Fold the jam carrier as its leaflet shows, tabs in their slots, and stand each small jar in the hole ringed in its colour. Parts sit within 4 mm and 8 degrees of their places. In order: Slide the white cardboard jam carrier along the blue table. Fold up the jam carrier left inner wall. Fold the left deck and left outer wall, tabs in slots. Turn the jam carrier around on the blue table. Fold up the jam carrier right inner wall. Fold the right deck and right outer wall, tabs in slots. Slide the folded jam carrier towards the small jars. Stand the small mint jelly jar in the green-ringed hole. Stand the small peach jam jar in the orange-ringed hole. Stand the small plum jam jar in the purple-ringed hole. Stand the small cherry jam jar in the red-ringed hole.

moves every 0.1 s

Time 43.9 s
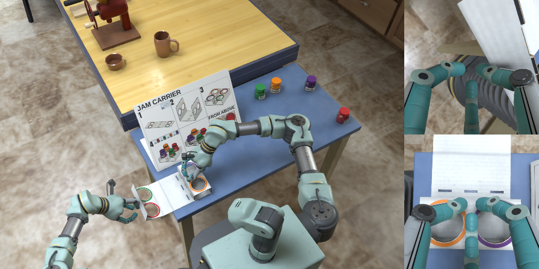C553 R472816439452584474495527596014t500485647i513507647m488507646e570768456 L418829411553580527571440537019t500516646i516491646m485491647e385767326

L511473506492500516500t500506502
Re499506500 L516474508495500511500t500506502e503476520
L519475509
L522478511499500501500
L524481512501500497500
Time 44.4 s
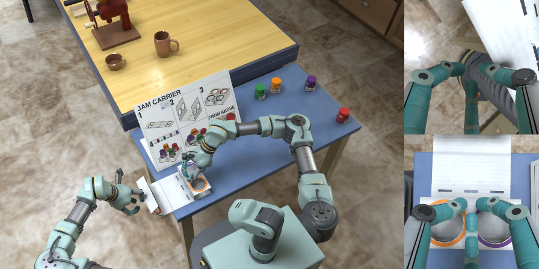C553 R472816439452584474495527596014t500485647i513507647m488507646e570768456 L423820413541589522579454541022t500520647i516491646m485491647e385758332

L526487513504500492500
L526492513506500487500
L527501513507500484500t500501500
Rm466524507 L525510512508500483500t500500501
L521519510508500483500t500499500
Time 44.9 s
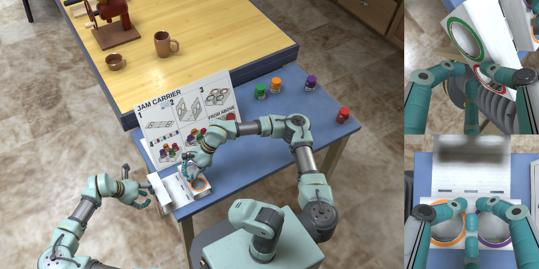C553 R472816439452584474495527596014t500485647i513507647m488507646e570768456 L433817419554579528570439537022t500521647i516491646m485491647e386763334

L515525507509500482500
L508527503509500481500
Rm467524507 L503527500510500480500
L498525498511499479500
L496522497511499478500
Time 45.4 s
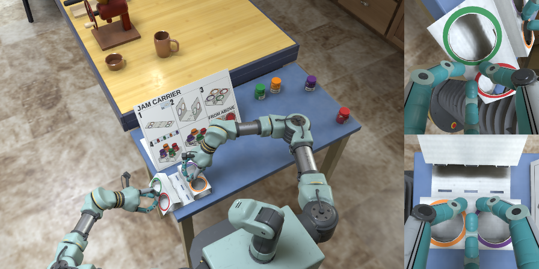C553 R472816439452584474495527596014t500485647i513507647m488507646e570768456 L437827420572559537552419527021t500520647i516491646m485491646e387778331

L498518499512499477500t500499499
L503515501511500476500m499498501
L508511503511500477500t500498499m498497501
L512507505510500479500i501497502
L514502506508500484500i502497502m498496502
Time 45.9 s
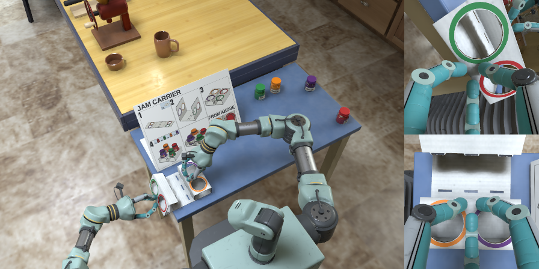C553 R472816439452584474495526596014t500485647i513507647m487507646e570768456 L435831420585528545525404513018t500518646i515493645m485493645e390793327

L516496506504501491500i502497502
Rm469522507 L516490506500501500500i501498501m500498501
L516485506497501505500i501499501
L516482506497501507500e495482506
Rm472520507 L518481507498501505500
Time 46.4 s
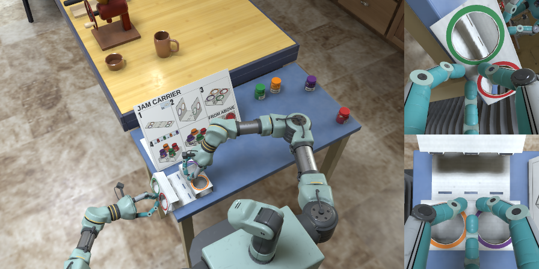C553 R472815440453584475495526596017t500485647i513507647m484510647e571767457 L437828421585526545523403512019t500518646i514490645m485490645e390793327

Rm473519507 L519483507
Rm474517507 L520486508
Rm475517507 L519489507498501503500
Rm475516507 L513491506496501508500i503499502
L510492504494501512500m498499502
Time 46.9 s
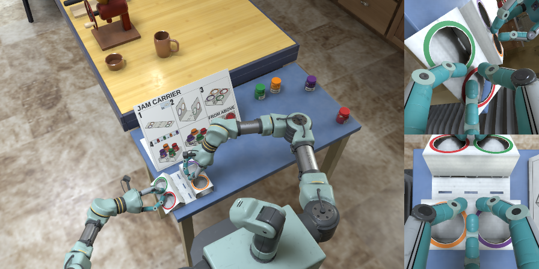C553 R473815440453584475495526596015t500485647i513507647m486509647e571767456 L443823424584531544528405514018t500518646i514492645m485492646e389788330

Rm474516507 L507493503494500512500i503498502m499499501
Rm475516507 L505495502496500509500
hold
Rm475515507 L500499500499500502500i500498501
hold
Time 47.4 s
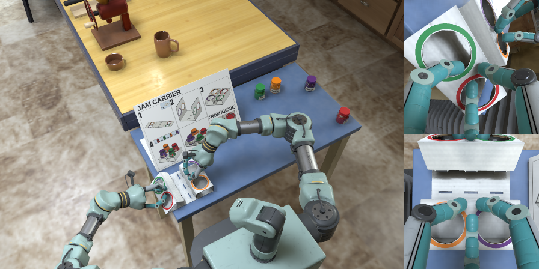C553 R473815440453584475495526596015t500485647i513507647m486509647e571767457 L445822425580543542538410519022t500518646i518490647m484491647e388783332

Rm476515507 Lt500501501i499499500
Rm476514507
Li498500499
hold
Rm477514507 L500500499
Rm477513507 Li498500499
Li497501499
hold
Rm478513507
L499500499i497501499
Rm478513507 Lt500500499i496501498
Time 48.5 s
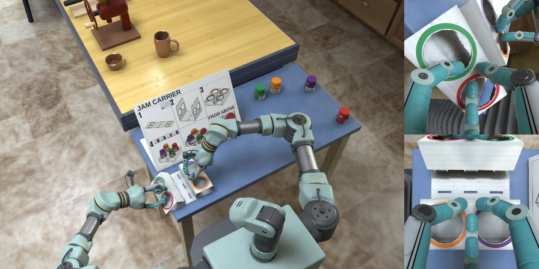C553 R473815440453584475495526596015t500485647i513507647m486508647e571767457 L445822425580543542538410520022t500519647i517491647m484491647e388783332

Rm478512507 L499500499499500502500
L498499498497500505500
L496498497495499509500
Rm478512508 L493498495493499514500t500499500
L490500494493498514500
